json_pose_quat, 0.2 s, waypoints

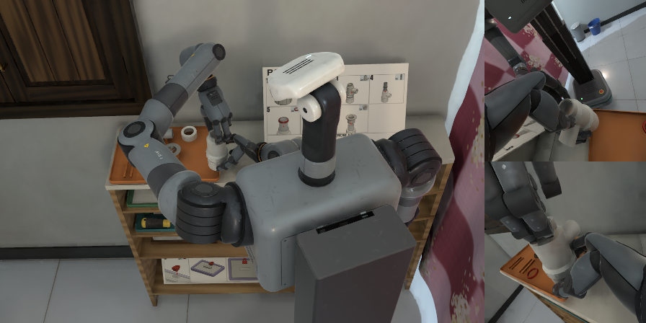R 547 76 65, 15 82 -55, 98 -18 1, 57, tips 16 11 124, 27 84 125, 6 85 124, -14 43 57. L 549 76 170, 1 4 -100, 96 26 2, 33, tips 17 -22 124, 26 -72 125, 6 -72 125, -14 -43 56. Base. Camera -551 308 1325, 63 -18 -75, -33 -94 -6
{"right": {"position": [0.547, 0.076, 0.065], "rotation": [0.300, -0.673, -0.567, -0.368], "gripper": 0.057, "thumb": [0.016, 0.011, 0.124], "index": [0.027, 0.084, 0.125], "middle": [0.006, 0.085, 0.124], "ring": [-0.014, 0.043, 0.057]}, "left": {"position": [0.549, 0.076, 0.170], "rotation": [0.006, -0.607, -0.794, -0.018], "gripper": 0.033, "thumb": [0.017, -0.022, 0.124], "index": [0.026, -0.072, 0.125], "middle": [0.006, -0.072, 0.125], "ring": [-0.014, -0.043, 0.056]}, "base": [0.000, 0.000, 0.000]}

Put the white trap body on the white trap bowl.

{"right": {"position": [0.547, 0.075, 0.064], "rotation": [0.306, -0.670, -0.564, -0.374], "gripper": 0.064, "thumb": [0.016, 0.007, 0.124], "index": [0.027, 0.088, 0.125], "middle": [0.006, 0.089, 0.124], "ring": [-0.013, 0.043, 0.057]}, "left": {"position": [0.549, 0.077, 0.170], "rotation": [0.006, -0.608, -0.794, -0.021], "gripper": 0.018, "thumb": [0.019, -0.039, 0.120], "index": [0.025, -0.064, 0.123], "middle": [0.006, -0.061, 0.122], "ring": [-0.013, -0.043, 0.056]}}
